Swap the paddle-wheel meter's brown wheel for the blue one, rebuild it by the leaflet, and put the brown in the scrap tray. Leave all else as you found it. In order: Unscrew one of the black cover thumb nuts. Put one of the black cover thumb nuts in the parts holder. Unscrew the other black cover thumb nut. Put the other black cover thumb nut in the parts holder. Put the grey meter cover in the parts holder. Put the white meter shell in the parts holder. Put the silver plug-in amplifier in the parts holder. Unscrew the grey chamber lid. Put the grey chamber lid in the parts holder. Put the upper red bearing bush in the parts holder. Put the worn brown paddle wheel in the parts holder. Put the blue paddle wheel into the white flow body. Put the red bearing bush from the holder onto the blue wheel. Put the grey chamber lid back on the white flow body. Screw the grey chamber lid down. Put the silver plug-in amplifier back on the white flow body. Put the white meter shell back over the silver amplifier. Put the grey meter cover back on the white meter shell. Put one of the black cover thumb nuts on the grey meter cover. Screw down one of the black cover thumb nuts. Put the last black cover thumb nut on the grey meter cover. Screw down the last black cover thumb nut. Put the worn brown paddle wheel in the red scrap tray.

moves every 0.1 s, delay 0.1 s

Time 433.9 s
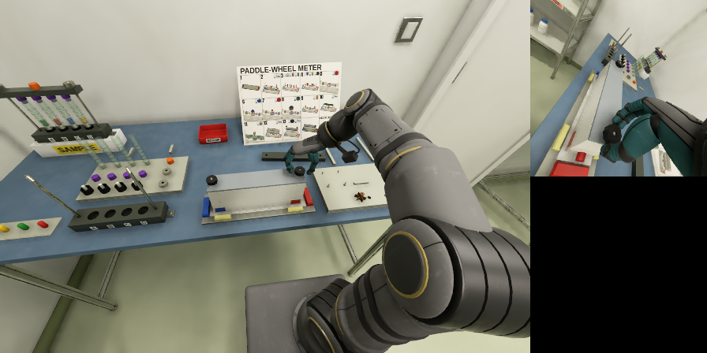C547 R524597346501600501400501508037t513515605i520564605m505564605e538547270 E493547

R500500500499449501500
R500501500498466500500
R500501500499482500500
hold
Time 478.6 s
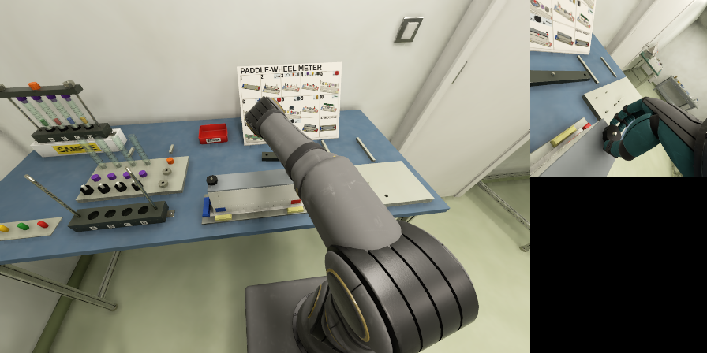C547 R524598346500600500599500514022t511521604i521555606m505557605e529547268 E493547

R500500500500529500500
R500500500
hold
R500500500499501500500t506519494m499490496
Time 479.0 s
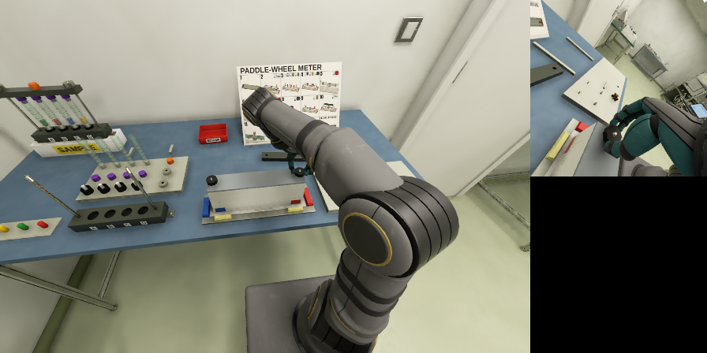C547 R524598346500600501599500488022t510521604i521555606m506557605e534548277 E493547

hold
hold
hold
Rt505514496i498491497m500493497
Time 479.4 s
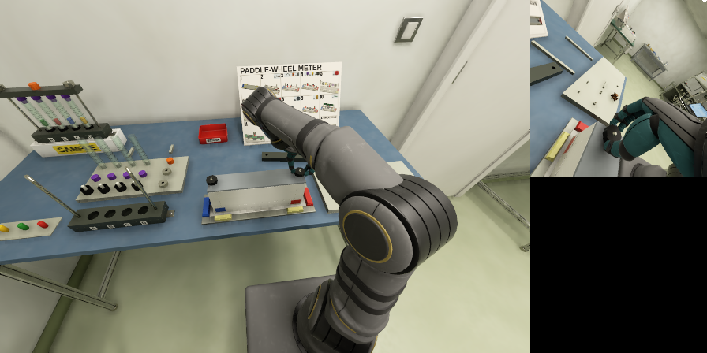C547 R524598346500600500599500488025t511520604i521557606m505558605e535548278 E493547

Rt502505499i499497499m500497499
Rt500499500i500501500m500501500
Rt500499500i500501500m500501500
Rt500498500i500502500m500502500
Rt500498500i500502500m500502500
Rt500494500i500507500m500506500
Rt501496500i499508499
Ri499505499m500503500
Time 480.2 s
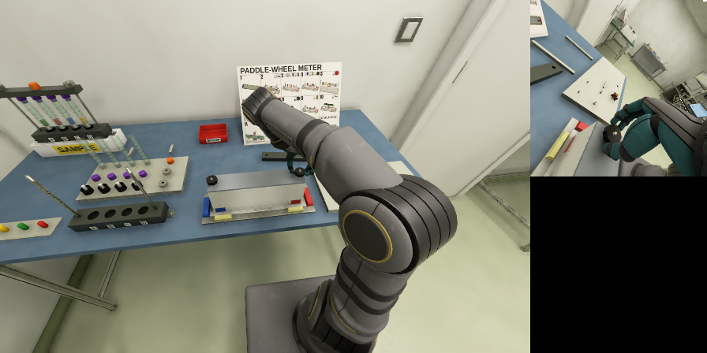C547 R524598346500600500599500488034t511516604i521563606m505563605e535548278 E493547

Rt502499500
Ri499499500
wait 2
R501500501500490500500
R501500501500479500500
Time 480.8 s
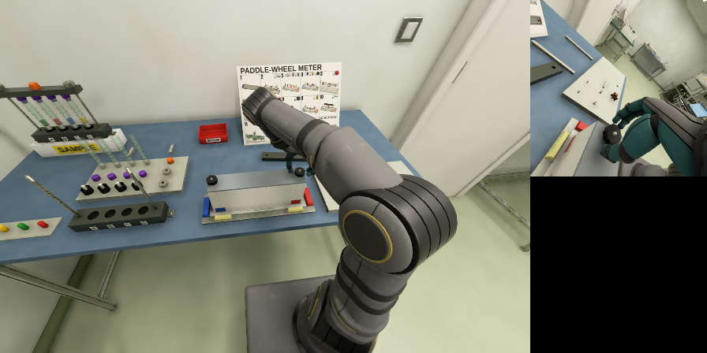C547 R524598346500600500599500488036t513515604i520564605m505564605e534548277 E493547

R501499500500463500500
R500499500500452500500
R500499500500445500500
R500499500501444500500t500503500i500498500m500497500
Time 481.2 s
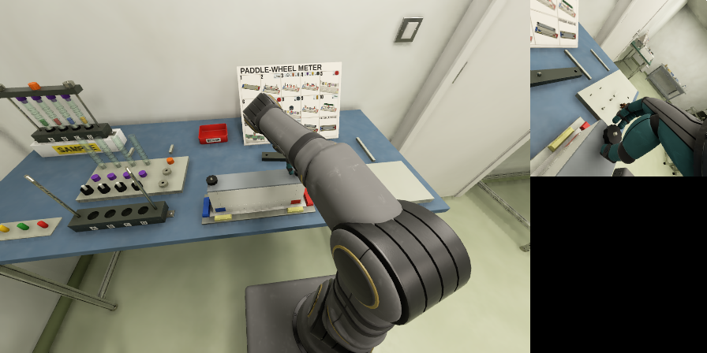C547 R524598346500600499595500531036t513515604i520563605m505564605e525548260 E493547

R501499500501449501500t500505500i500496500m500495500
R501499500501457501500i500496500
R501499501500472500500t500504500i500496500m500495500
R501499501500488500500t500504500i500496500m500495500
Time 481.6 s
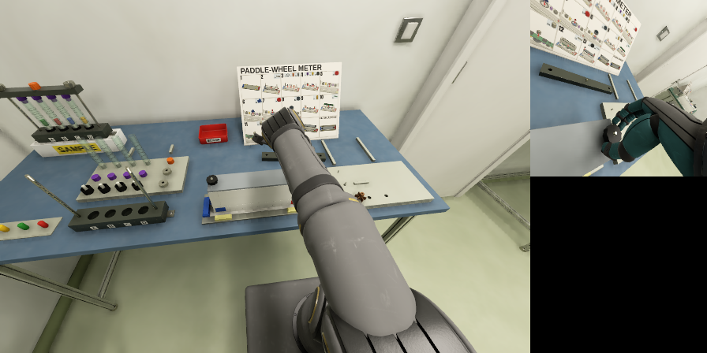C547 R524598346500600500560500580027t513519604i520559605m505559605e524550246 E493547

R501500501500506500500i500496500m500495500
R501500501500521500500t500499500i500496500m501500500
R500500501500536500500t500504499i500499500m500498499
R500501501499548500500t501512497i499496499m500494497
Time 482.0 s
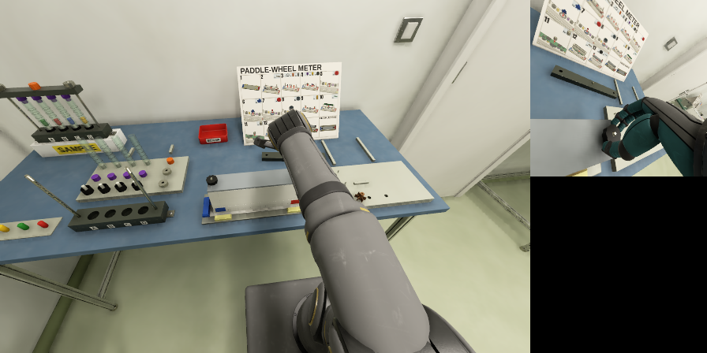C547 R524598346500600500568500573026t512519605i520557605m506558606e523550249 E493547

R500500501500555500500t502518495i499495498m499491496
R501500500500556500500t502514497m499491497
R501499500500551500500t504514497i499494499m499491497
R501499500500543500500t505516496i499493498m500490496
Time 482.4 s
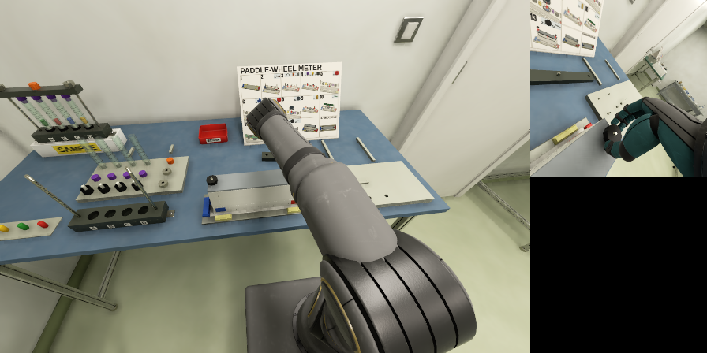C547 R524598346500600500598500520022t510522604i520557605m505558605e529547268 E493547

R501500501500528499500m500489496
R501500500t507517495
R501500500500505500500
hold
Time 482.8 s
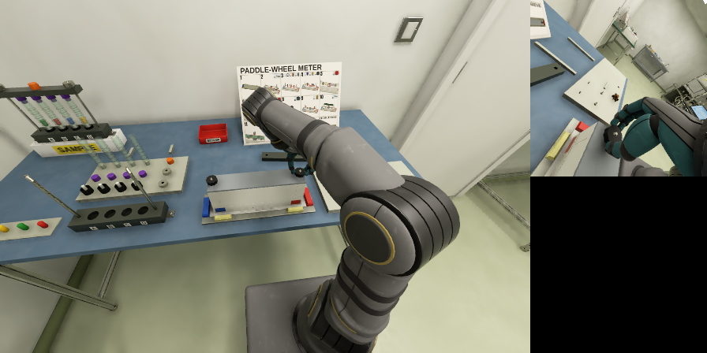C547 R524598346501600500599500489022t509522604i521556605m506558605e535548278 E493547

Rt509517495
Rt507513497i498495499m499491497
Rt502504499i499498499m500497499
Rt500499500i500501500m500501500
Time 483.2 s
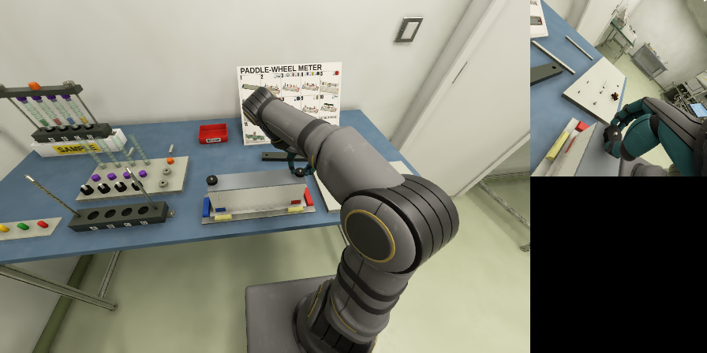C547 R524598346500600500599500488026t508520604i521557605m506559605e535548278 E493547

Rt500499500i500501500
Rt501499500i500502500m500502500
Rt501498500i500503500m500502500
Rt501495500i500505500m500505500
Rt503495500i500506500m500504500
Ri499504501
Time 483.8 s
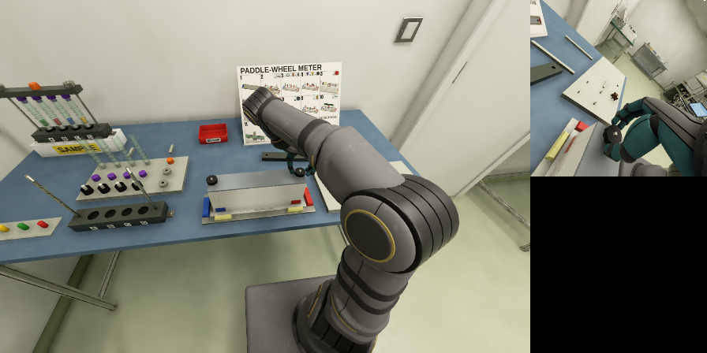C547 R524598346500600500599500488033t509516604i521562605m506563605e535548278 E493547

Rt503499501
hold
hold
R500500500500492500500t501500500
R500500500500482500500
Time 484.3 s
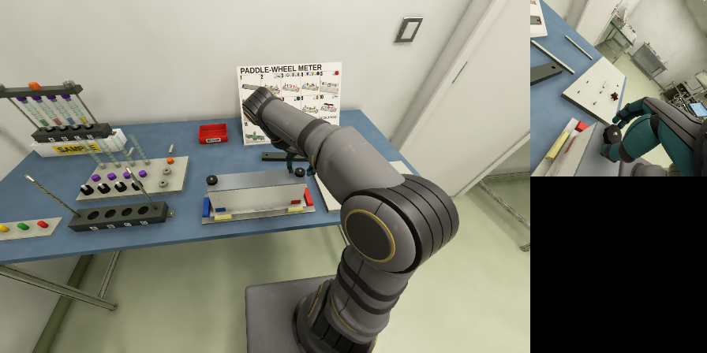C547 R524598346500600500599500488036t512515605i520564606m506564605e535548277 E493547

R500499500500470500500
R501499500500462500500t500504500i500496500m500497500
R501499501500461500500t500505500i500494500m500495500e473502451
R501499501501466500500t500505500i500494500m500495500
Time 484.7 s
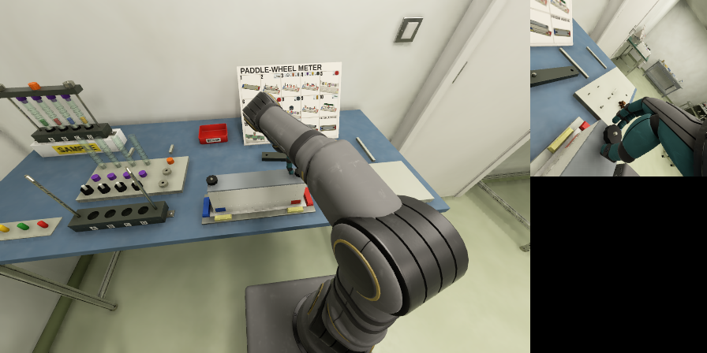C547 R524598346500600500596500528031t513518605i520561606m506562605e526548263 E493547

R500499501501478500500t500505500i500493500m500495500
R501499500500491500500t500500499i500493500m500494500
R501500500500505500500i500498500m500497500
R501500501500517500500t500508498i499496498m500497498
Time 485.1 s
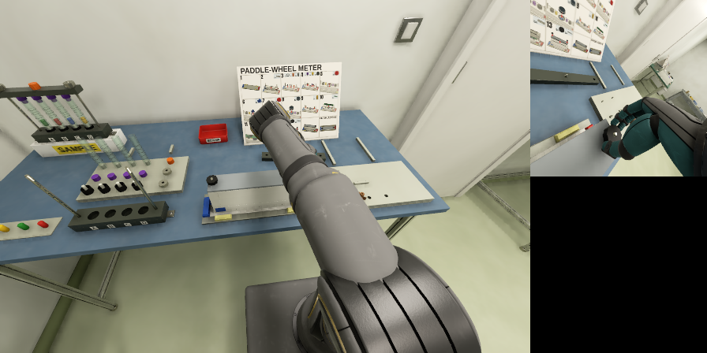C547 R524598346500600500589500545025t513519605i520556606m506557606e524548257 E493547

R500500501500529500500t501516496i499493497m499495497
R500500500500537500500t502521494i499490496m499492496
R501499500500539500500t503519495i499490497m499491497
R501499500500534500500
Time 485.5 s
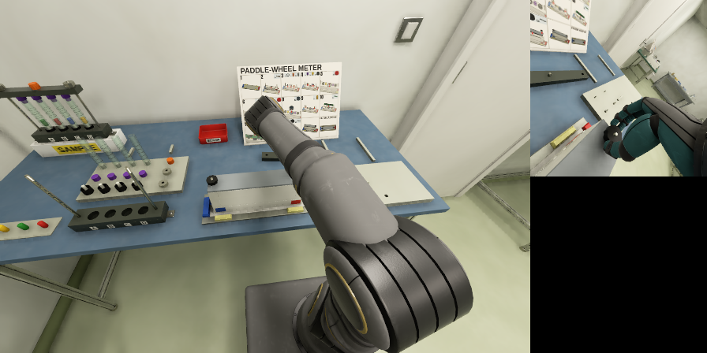C547 R524598346500600500599500514022t510522603i521555605m505558605e530547270 E493547

R501499500499523500500t507517496i498492498
Rm500489496
Rt509517495
R501500499500501500500
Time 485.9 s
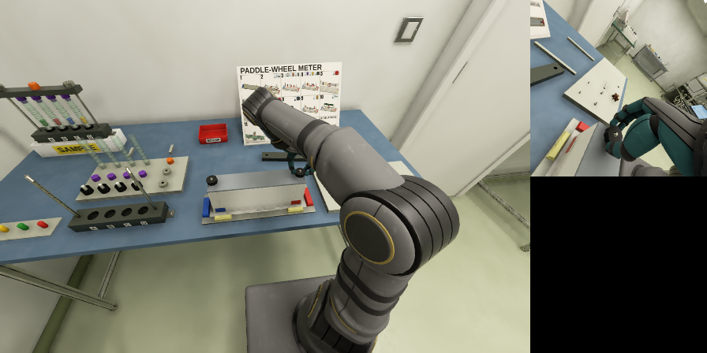C547 R524598346500600500599500488021t508522604i521554605m506558605e535549278 E493547

Rt510518495m499489496
hold
Rt508513497i498494498m499492497
Rt502505499i499498499m500497499
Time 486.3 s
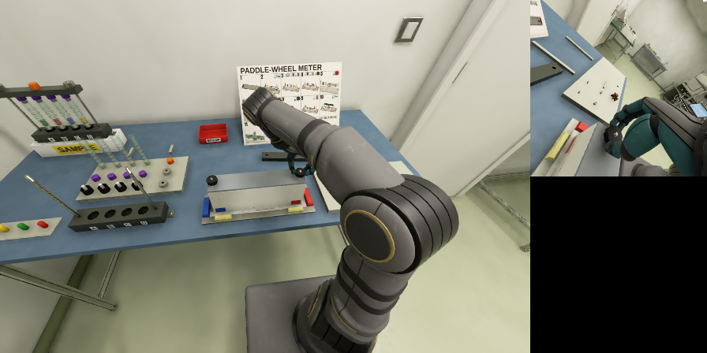C547 R524598346500600500599500488021t509522604i521554605m506558605e535548278 E493547

Rt499500500i500501500m501501500
Rt500499500i500501500m500502500
Rt500498500i500502500m500502500
Rt501498500i500502500m500502500
Rt501495500i500507500m500505500
Rt503495500i499508500m500503500
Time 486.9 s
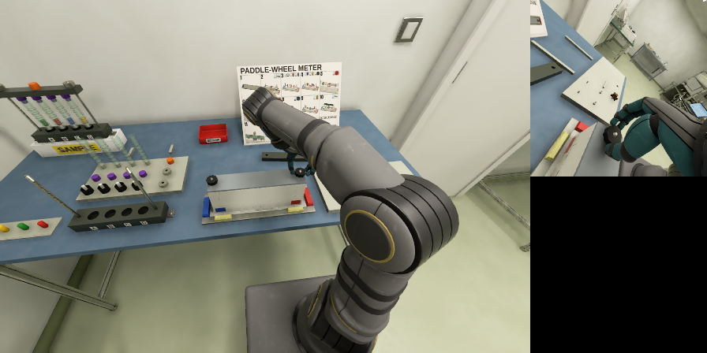C547 R524598346500600500599500488027t508519604i522557605m506561605e535548278 E493547

Rt504496500i499506500
Ri499502500
Rm499500500
hold
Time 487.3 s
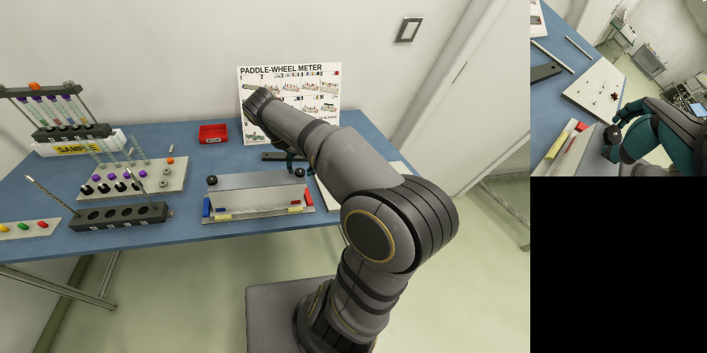C547 R524598346500600500599500488036t512515604i520564605m505564605e535548278 E493547

Rt501500501
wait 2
R500495501
R500489501t500504500i500497500m500497500
R502481501t500506500i500495500m500495500
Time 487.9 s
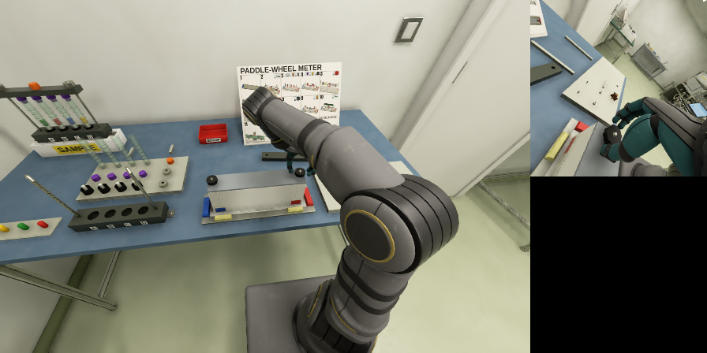C547 R524596346500600500599500488034t512516605i520562605m505563605e535549278 E493547

R504477501500498500500m500495500
R508480502500493500500t500506500i500495500m500495500
R511488503500487500500t500505500i500495500m500495500
R515495505500481500500t500504499i499499500m500498499
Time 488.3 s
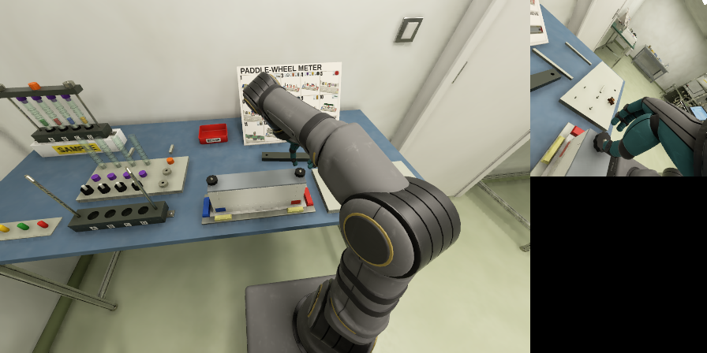C547 R527590347500600500600500497021t513523605i520556605m505556605e534548275 E493547

R518500506500478500500t501510497i499496499m500495498
R520501506500477500500t500503499i500499500m500499500
R521502506500477500500t501508498i500495499m500496499
R520501506500477500500t501512496i499494498m500494498
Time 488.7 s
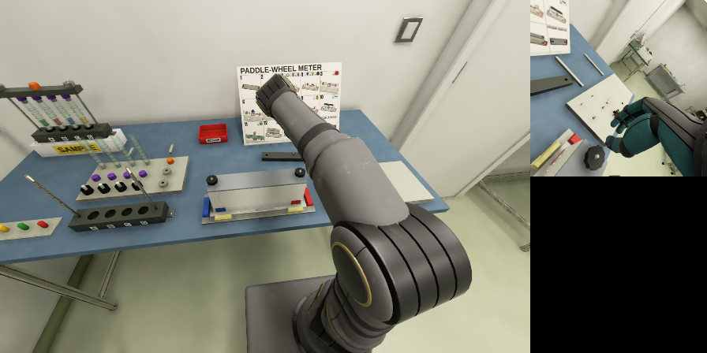C547 R532590349500600500598500521013t513528603i520554605m505554605e527547265 E493547

R520501506500476500500t500498501i500501500m500500501
R520501506501476500500t499492502i500503501m500503501
R521501506501477500500m500504502
R521501506501477500500
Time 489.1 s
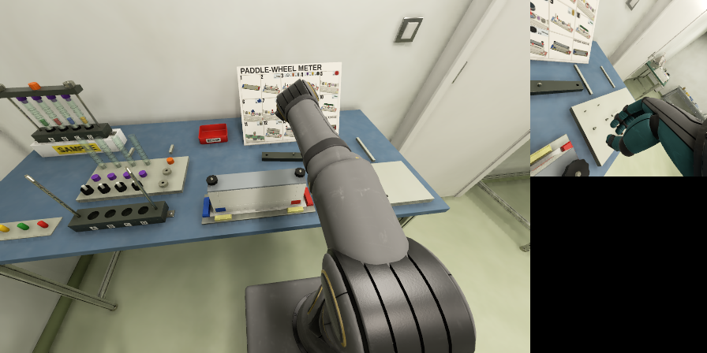C547 R539591351500600500588500547015t513526604i520554605m505554605e524548258 E493547

R521501506500477500500
R520502506500476500500
R521501506500477500500
R521502506500477500500
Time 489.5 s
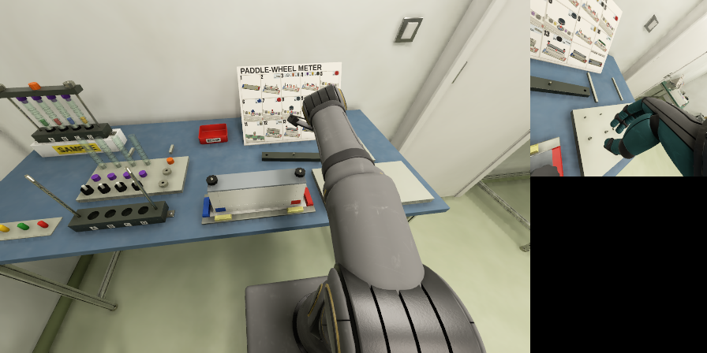C547 R547591353500600500570500572018t512524604i520555605m505554605e524549254 E493547

R521502506500477500500
R520502506500477500500
R520502506501477500500
R520502506500477500500
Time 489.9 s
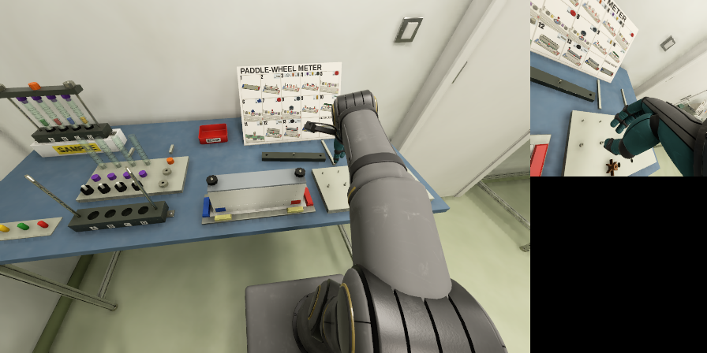C547 R553592354500600500551500586018t512524604i520555605m505554605e527548254 E493547

R520503505500476500500
R519503504500476500500
R518504503501476500500
R517505502500477500500
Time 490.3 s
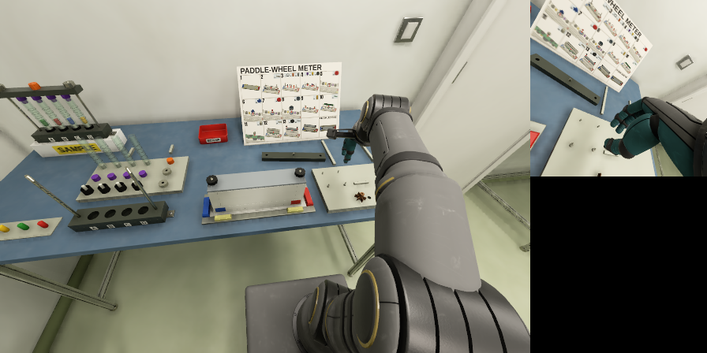C547 R559593356500600500525500597018t512524604i520555605m505554605e531548255 E493547

R517506500500477500500
R517509498500477500500
R517511495500476500500
R517514493500476500500
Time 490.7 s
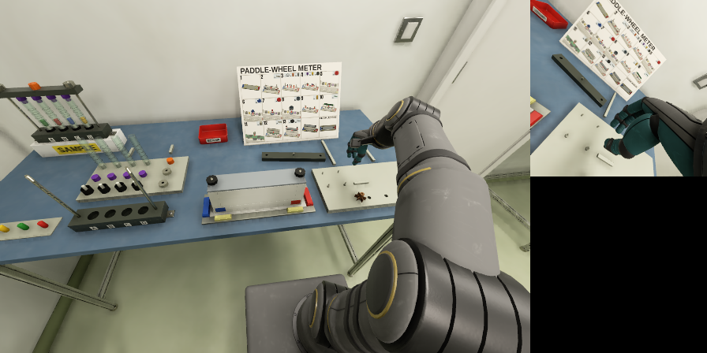C547 R565596355500600500497500600018t512524604i520555605m505554605e535547258 E493547

R517515491500476500500
R515517488500477500500
R514518486500477500500
R512519485500477499500
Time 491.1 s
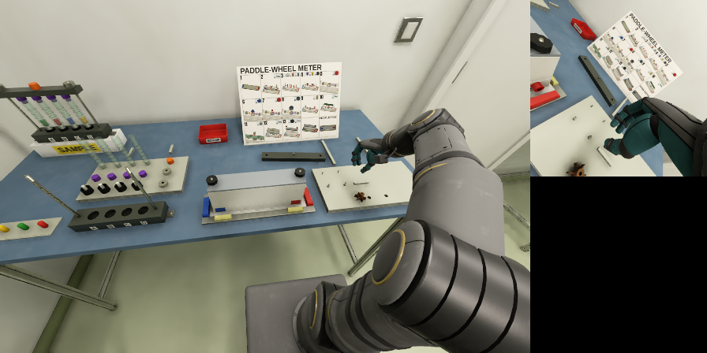C547 R570601351500600500470500595018t512524604i520555605m505554605e538547262 E493547

R512519486500476500500
R511518487500477500500
R511518488500480500500
R508520490500485500500
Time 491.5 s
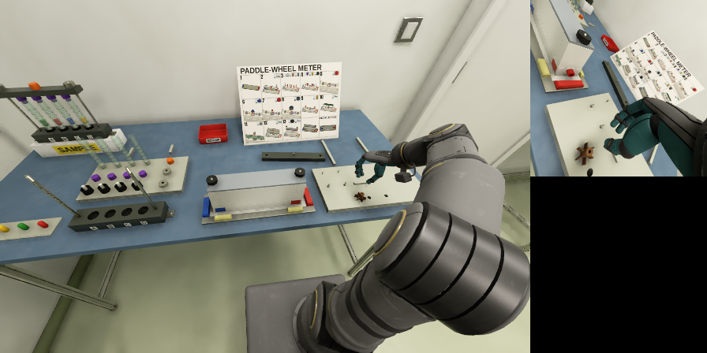C547 R574608346500600501444500583018t512524604i520555605m505554605e540547268 E493547

R506522492500490500500
R503520496499494500500
R502517499
R501511500
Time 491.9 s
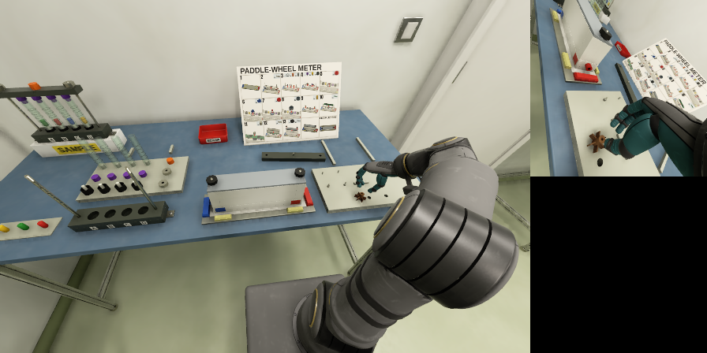C547 R575614344500600500438500578018t512524604i520555605m505554605e541548271 E493547

R500507500
hold
hold
R500500501
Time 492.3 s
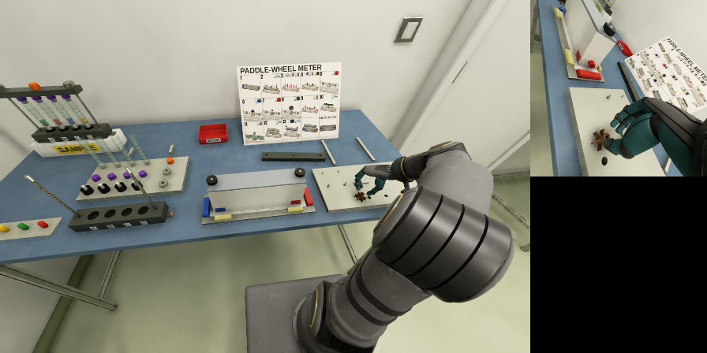C547 R575616344500600500438500578018t512524604i520555605m505554605e542548272 E493547

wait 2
R500505501
R500510500
R500513500
R500511500
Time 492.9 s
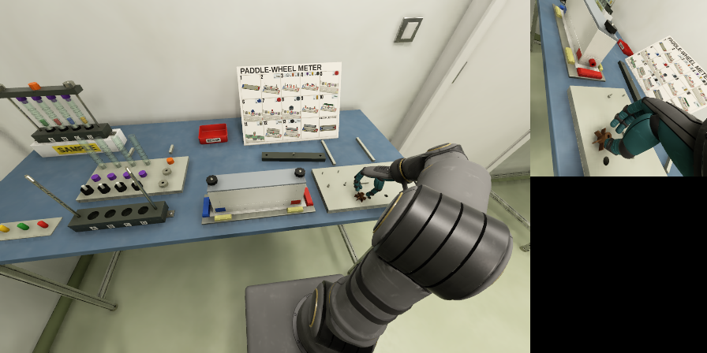C547 R575619344500600500438500578018t512524604i520555605m505554605e542548273 E493547

R501508501
R501505501
hold
hold
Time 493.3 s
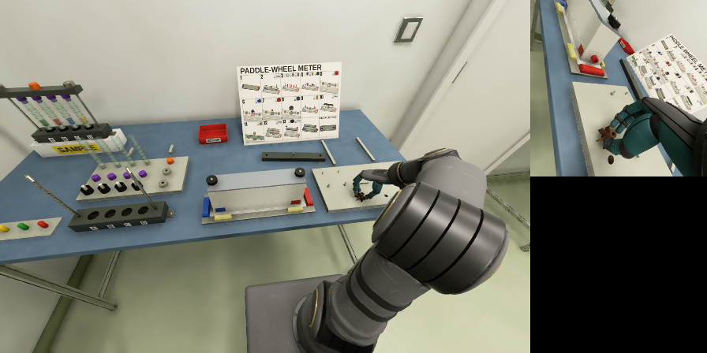C547 R576621344500600500438500578018t512524604i520555605m505554605e542548274 E493547

hold
Rt500505500i500496500m500495500
hold
Ri500496500m500495500
Rt500504500i500495500m500495500
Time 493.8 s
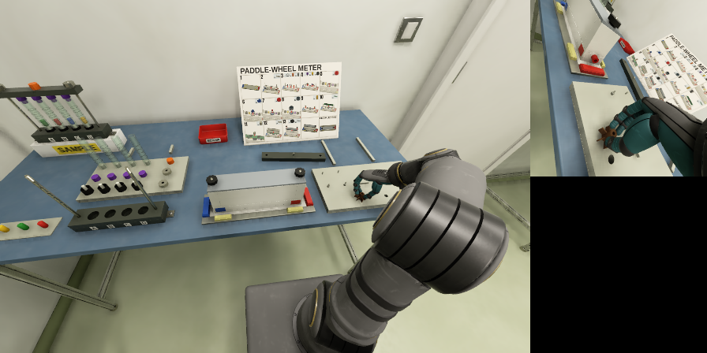C547 R576621344500600500438500578009t513528604i520551605m505549605e542548274 E493547

Rt500504500i500495500m500495500
Rt500502500i500495500m500495500
Rt500502499i500499499m500499499
Rt501507498i499498499m500498498
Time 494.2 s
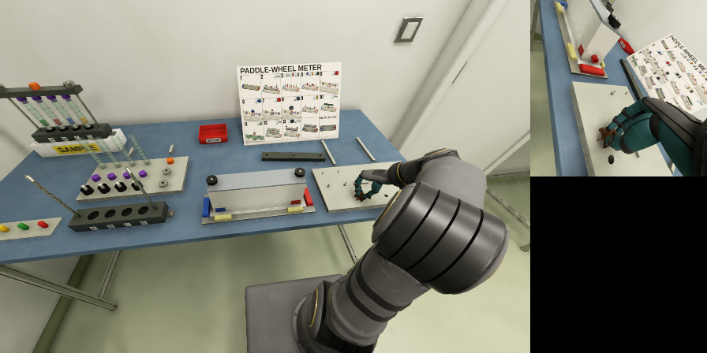C547 R576621344500600500438500578006t512528605i520548606m505547606e542548274 E493547

Rt501510497m500498498
Rt501509497i499497499m500497498
Ri499495498m500496498
hold
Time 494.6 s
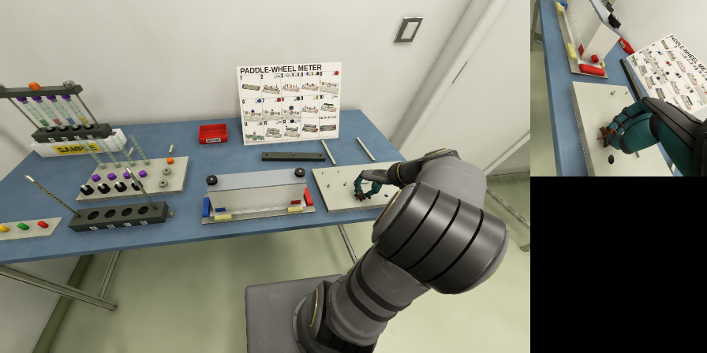C547 R576621344500600500438500578005t513531604i520549605m505547605e542548274 E493547

R500498501
R500491500e500491499
R500482500e500482499
R500473500e500474498
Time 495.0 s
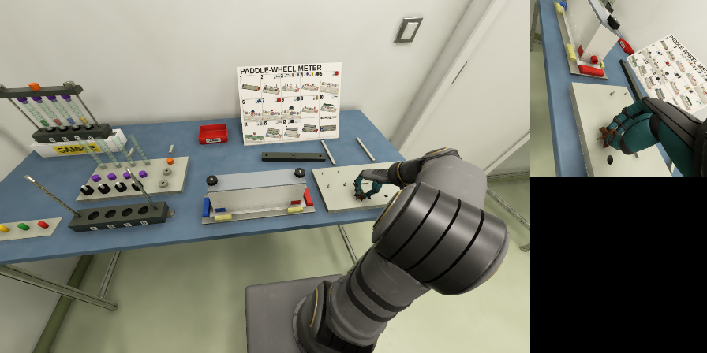C547 R576621344500600500438500578005t513530604i520548605m505547605e542548273 E493547

R500469501e499473498
R500469501e499474498
R500472501e499474499
R500477501e500474501
